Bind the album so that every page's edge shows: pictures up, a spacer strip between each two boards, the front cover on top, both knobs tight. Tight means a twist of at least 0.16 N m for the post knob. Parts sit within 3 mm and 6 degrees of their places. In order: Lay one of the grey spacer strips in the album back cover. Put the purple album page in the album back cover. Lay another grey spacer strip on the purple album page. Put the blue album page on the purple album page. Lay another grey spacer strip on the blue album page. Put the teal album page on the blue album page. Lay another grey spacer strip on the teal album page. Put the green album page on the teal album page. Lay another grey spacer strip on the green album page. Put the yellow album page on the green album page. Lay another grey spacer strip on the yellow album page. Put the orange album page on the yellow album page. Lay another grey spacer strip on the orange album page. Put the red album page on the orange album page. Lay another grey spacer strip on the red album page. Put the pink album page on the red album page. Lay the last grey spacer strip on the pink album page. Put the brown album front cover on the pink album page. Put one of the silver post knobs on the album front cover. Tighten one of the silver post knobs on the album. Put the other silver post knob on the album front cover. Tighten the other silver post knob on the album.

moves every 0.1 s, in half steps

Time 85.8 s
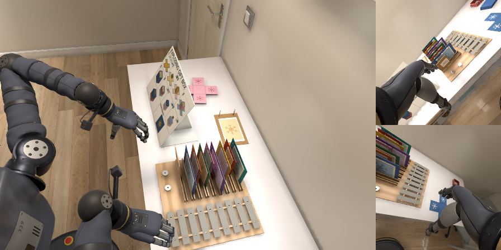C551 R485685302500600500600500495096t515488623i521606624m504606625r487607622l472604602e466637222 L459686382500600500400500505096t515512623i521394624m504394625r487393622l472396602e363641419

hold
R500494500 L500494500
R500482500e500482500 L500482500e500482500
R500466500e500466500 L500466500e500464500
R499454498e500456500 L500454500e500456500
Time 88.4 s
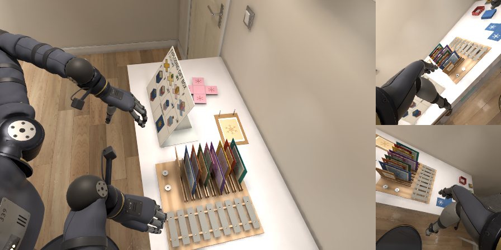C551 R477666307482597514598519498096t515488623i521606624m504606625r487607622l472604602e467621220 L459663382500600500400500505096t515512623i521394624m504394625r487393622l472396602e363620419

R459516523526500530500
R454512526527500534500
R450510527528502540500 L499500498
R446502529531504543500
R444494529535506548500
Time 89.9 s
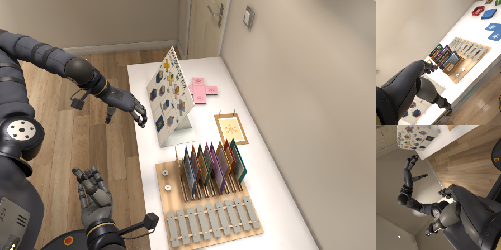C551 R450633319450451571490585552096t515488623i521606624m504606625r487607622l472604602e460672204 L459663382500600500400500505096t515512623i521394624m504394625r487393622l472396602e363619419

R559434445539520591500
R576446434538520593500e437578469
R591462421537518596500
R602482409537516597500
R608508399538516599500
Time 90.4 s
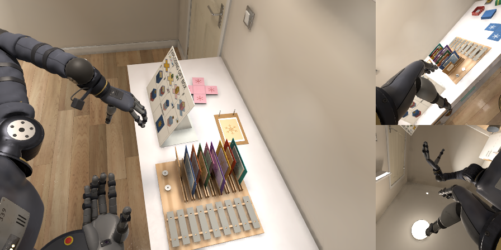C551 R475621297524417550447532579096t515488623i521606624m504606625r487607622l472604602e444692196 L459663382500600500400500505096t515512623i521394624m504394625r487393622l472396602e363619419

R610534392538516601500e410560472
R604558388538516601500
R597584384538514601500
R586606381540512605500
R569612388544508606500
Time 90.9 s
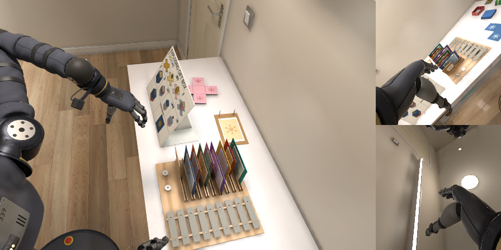C551 R504643266591464520465455582096t515488623i521606624m504606625r487607622l472604602e419705188 L459663382500600500400500505096t515512623i521394624m504394625r487393622l472396602e363619419

R547596407545500597500
R529570429544494585500e457492469
R516546449543488575500
R508534464542486571500e484480474
R502528466541486569500
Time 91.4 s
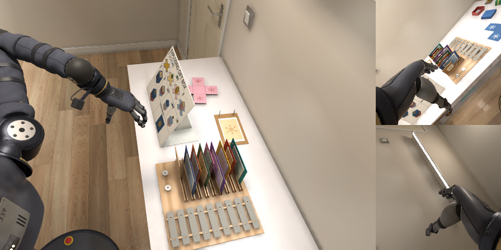C551 R510661250592528528509416554096t515488623i521606624m504606625r487607622l472604602e407702179 L459663382500600500400500505096t515512623i521394624m504394625r487393622l472396602e363619419

R496530464541488569500e484480475
R492532452539492570500e479484477
R487532443538494570500e476480476
R481528437536496571500e474476474
R471520436535498569500e470476476
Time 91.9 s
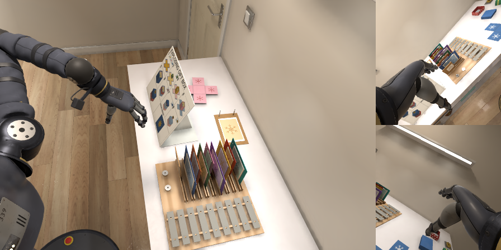C551 R505670237559564550561425526096t515488623i521606624m504606625r487607622l472604602e402695172 L459663382500600500400500505096t515512623i521394624m504394625r487393622l472396602e363619419

R455504434531500564500e468476476
R448486436521502550500e468484484
R448474438509508529500e470498496
R453472439496516514500e470508505
R456476436487520506500e471514509
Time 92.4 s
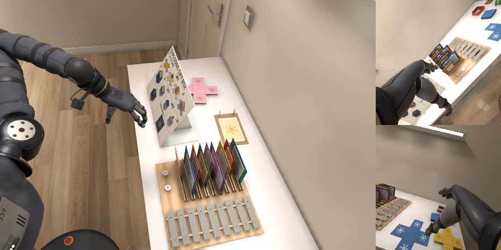C551 R491666220541574554583445511096t515488623i521606624m504606625r487607622l472604602e393693169 L459663381500600500400500505096t515512623i521394624m504394625r487393622l472396602e363619419

R456480430484524503500e470516511
R457492425485528505500e467518514
R455506419488530508500
R452526414491530511500e449524526
R446546408493530512500
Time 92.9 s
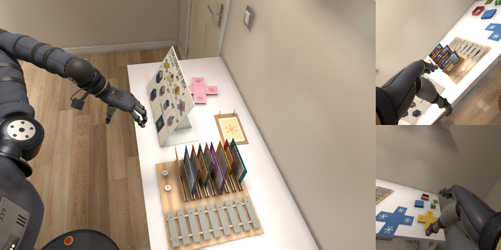C551 R479669198547581535588452495096t515488623i521606624m504606625r487607622l472604602e382699174 L459663382500600500400500505096t515512623i521394624m504394625r487393622l472396602e363619419

R440562403494530516500
R432570403494530521500
R423570408494530523500
R414566415494528523500e421506542
R406562422492526523500
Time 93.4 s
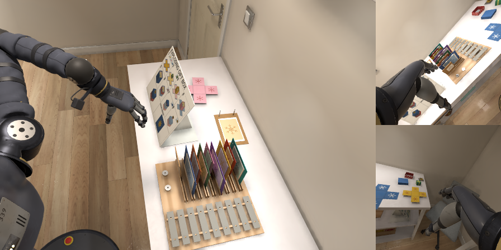C551 R458687173538590520591468472096t515488623i521606624m504606625r487607622l472604602e363704186 L459663381500600500400500505096t515512623i521394624m504394625r487393622l472396602e363619419

R402556429492526523500
R400548436492524523500e430490539
R399540442492522523500
R402534450492520523500
R406526457492520523500e445480533
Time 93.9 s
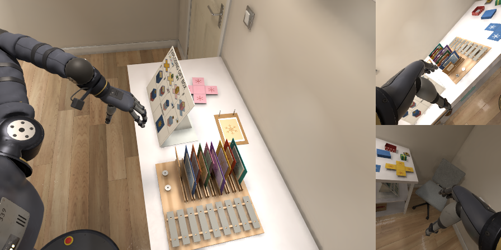C551 R431698158522597509588484455096t515488623i521606624m504606625r487607622l472604602e345702196 L459663381500600500400500505096t515512623i521394624m504394625r487393622l472396602e363619419

R410520464494518521500
R414514471493516519500
R422510475495514518500
R431504479496512516500
R440502482496510514500
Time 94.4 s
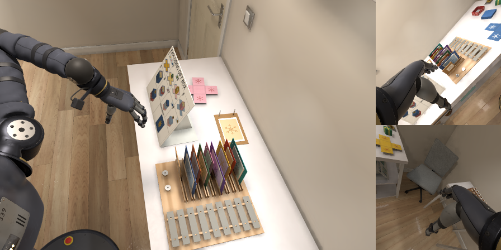C551 R409701150507600502583495444096t515488623i521606624m504606625r487607622l472604602e334697204 L459663382500600500400500505096t515512623i521394624m504394625r487393622l472396602e363619419

R450502488495508512500e473480514
R460500491497506509500
R469498495498506507500
R480498496499504504500
R491500498
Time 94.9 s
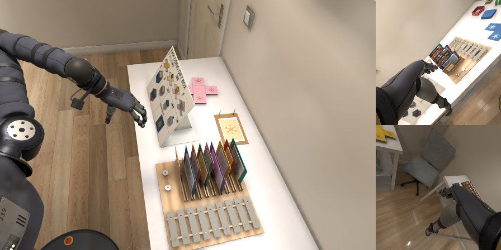C551 R400701149501600500580499440096t515488623i521606624m504606625r487607622l472604602e330693207 L459663382500600500400500505096t515512623i521394624m504394625r487393622l472396602e363619419

R498502501501500502500
R500500500
hold
hold
B500500501
B500500505
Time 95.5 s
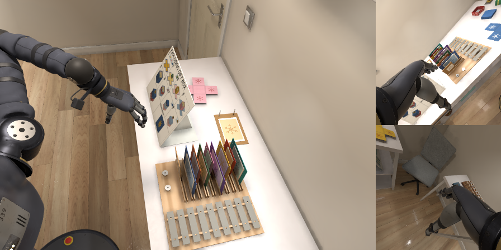C551 R400701149500600500580500440096t515488623i521606624m504606625r487607622l472604602e329693207 L459663382500600500400500505096t515512623i521394624m504394625r487393622l472396602e363619419

B500500512
B500500520
R502500501 B500500527
B500500533
L498500501 B500500539
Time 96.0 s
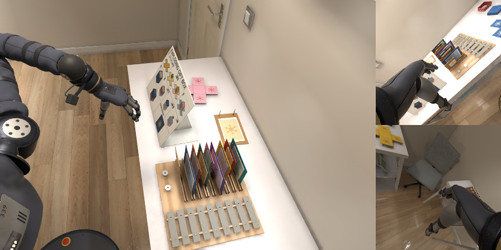C551 R411701151500600500584500446096t515488623i521606624m504606625r487607622l472604602e336693204 L452663388500600500400500497096t515512623i521394624m504394625r487393622l472396602e353619418

B500500546
B500500552
B500500557
L499500502 B500500561
R502500499 B500500566
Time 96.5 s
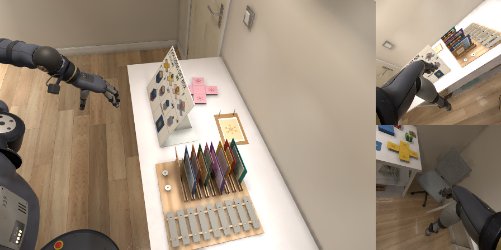C551 R438701161500600500593500464096t515488623i521606624m504606625r487607622l472604602e354693198 L431663401500600500402500478096t515512623i521394624m504394625r487393622l472396602e328619411

B500500570
B500500574
B500500578
R501500502 B500500581
B500500583
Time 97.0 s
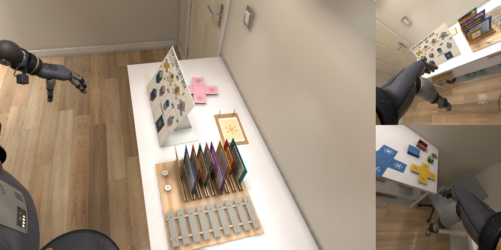C551 R473701184500600500600500491096t515488623i521606624m504606625r487607622l472604602e382693196 L399663413500600500412500452096t515512623i521394624m504394625r487393622l472396602e297619393

B500500584
B500500586
B500500586
B500500587
B500500586
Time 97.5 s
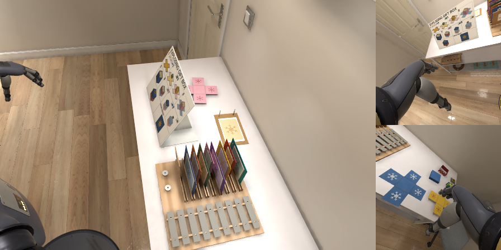C551 R502701220500600500597500523096t515488623i521606624m504606625r487607622l472604602e412693203 L360663414500600500432500427096t515512623i521394624m504394625r487393622l472396602e269619364

B500500585
B500500583
B500500581
B500500578
B500500575
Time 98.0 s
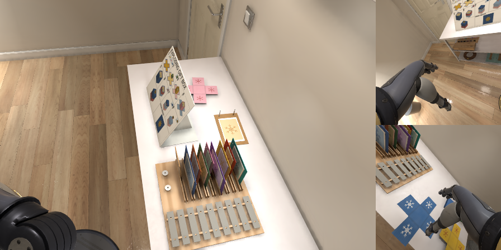C551 R518701262500600500586500551096t515488623i521606624m504606625r487607622l472604602e437693218 L324663404500600500457500410096t515512623i521394624m504394625r487393622l472396602e253619329

B500500571
B500500567
R499500498 B500500562
B500500557
B500500552
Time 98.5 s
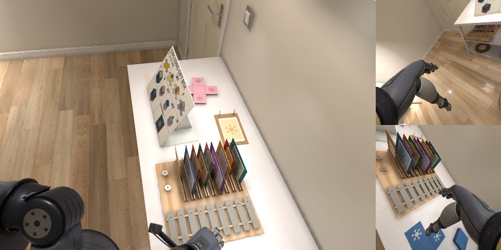C551 R521701297500600500571500570096t515488623i521606624m504606625r487607622l472604602e453693235 L298663388500600500480500402096t515512623i521394624m504394625r487393622l472396602e248619298

B500500546
B500500540
R502500499 L502500501 B500500534
B500500527
B500500520
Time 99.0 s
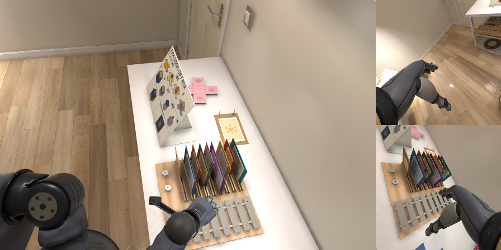C551 R519701317500600500560500580096t515488623i521606624m504606625r487607622l472604602e460693247 L286663376500600500494500400096t515512623i521394624m504394625r487393622l472396602e248619280

R499500498 B500500513
L501500502 B500500507
R499500498 B503500501
B510500496
L501500502 B519500492
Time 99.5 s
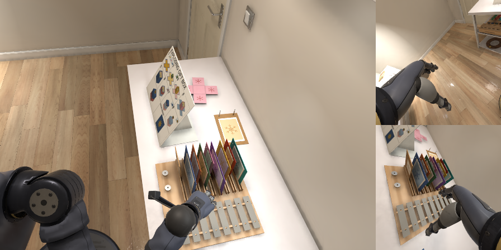C551 R518701321500600500558500581096t515488623i521606624m504606625r487607622l472604602e461693250 L284663376500600500497500400096t515512623i521394624m504394625r487393622l472396602e248619279

B529500489
B538499486
B546499483
B552499481
B558499480
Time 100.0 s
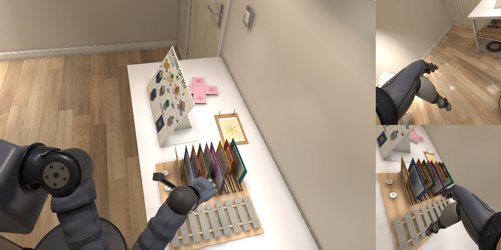C551 R521701335500600500563500578096t515488623i521606624m504606625r487607622l472604602e460693267 L290663402500600500491500400096t515512623i521394624m504394625r487393622l472396602e249619307

R502500499 L501500504 B563499477
B567498476
B570498475
B571498476
B570499477
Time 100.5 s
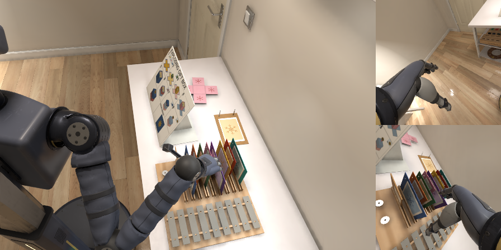C551 R527701357500600500570500572096t515488623i521606624m504606625r487607622l472604602e460693295 L303663445500600500482500402096t515512623i521394624m504394625r487393622l472396602e253619355

B568498476
B566498476
B562499478
B557499482
B551499482
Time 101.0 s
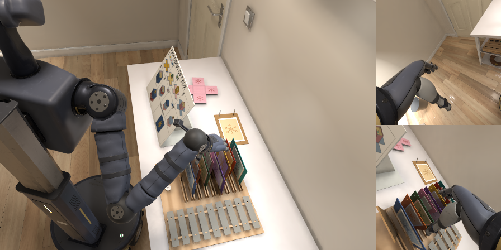C551 R534701379500600500575500566096t515488623i521606624m504606625r487607622l472604602e462693322 L319663485500600500474500403096t515512623i521394624m504394625r487393622l472396602e261619399

R499500498 L498498494 B544499484
B535499488
B526500491
B517500495
B509500497
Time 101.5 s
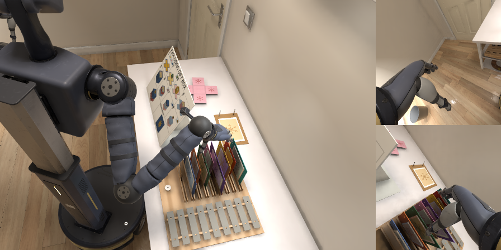C551 R539701390500600500578500563096t515488623i521606624m504606625r487607622l472604602e464693335 L328663505500600500470499405096t515512623i521394624m504394625r487393622l472396602e267619420

B502500492
B499500479
R499500496 L501500498 B499500462
L502500501 B500500448
B500500438
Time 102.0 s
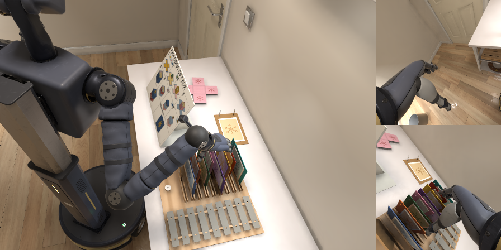C551 R537701375500600500584500555096t515488623i521606624m504606625r487607622l472604602e458693329 L338663510500600500461500408096t515512623i521394624m504394625r487393622l472396602e270619433

R502500499 L503500503 B500500431
B500500428
B500500430
B500500437
B500500447
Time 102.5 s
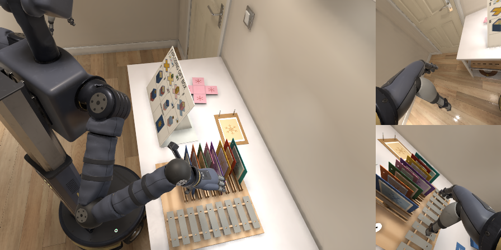C551 R526701340500600500595500532096t515488623i521606624m504606625r487607622l472604602e437693315 L368663521500600500439500421096t515512623i521394624m504394625r487393622l472396602e282619464

B500500460
R499500502 L498500501 B500500475
L498500499
R501500502 L496500499
hold
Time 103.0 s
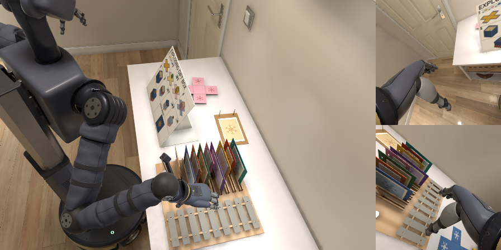C551 R520701329500600500597500524096t515488623i521606624m504606625r487607622l472604602e430693312 L377663523500600500433500426096t515512623i521394624m504394625r487393622l472396602e287619472

hold
hold
R498506499t500501500i500499500m500498500r500498500l500499501
R493512496t500510501i500490501m500490500r500490500l500493504
R483524492t500512501i500487501m500488500r500488500l500492504
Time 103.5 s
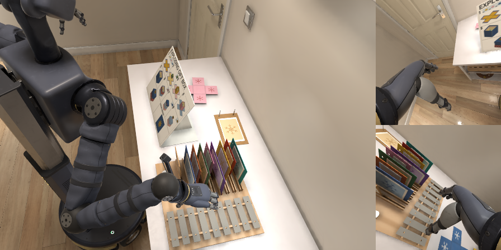C551 R520702329500600500597500524096t515491624i521602625m504603625r488603622l472602603e429694313 L377663523500600500433500426096t515512623i521394624m504394625r487393622l472396602e287619472

R476536488500502500500t500515501i500486501m500488500r500488500l501492504
R469550486t500513500i500488500m500488500r500488500l501492503
R464560484500502500500t500512500i500489500m500488500r500488500l500492503
R461564482t500512500i500489500m500488500r500488500l500491502
R464560484500502500500t500512500i500488500m500488500r500488500l500486501
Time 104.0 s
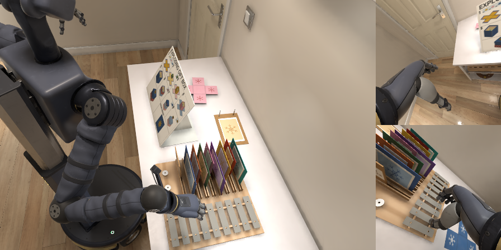C551 R511715326500600500597500523056t515512624i521581626m504583625r488583622l472588609e416698322 L377663523500600500433500426096t515512623i521394624m504394625r487393622l472396602e287619472

R469550486t500510500i500488500m500488500r500488500l500488500
R476542490t500509500i500494500m500495500r500495500l500490500
R481540491t500502500i500496500m500495500r500495500l500496500
R481540491t500502500m500497500r500497500l500496500e472496517
R481540491t500502499i500497499m500498499e468482505
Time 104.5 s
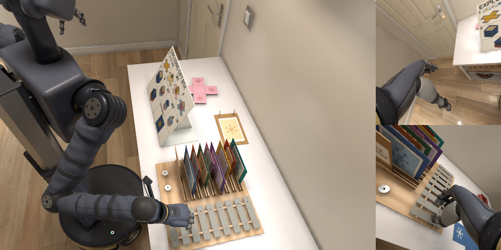C551 R505728323500600500598500522033t515522624i521570626m504571625r488571622l472574610e407699330 L377663523500600500433500426096t515512623i521394624m504394625r487393622l472396602e287619472

R481538491t501510498i500494499m500497499e468474499
R486528494t500502500i500498500m500499500e476476497
R491518497t500505499i500497499m500498500e484482494
Rt499496501i500503501m500500501
hold
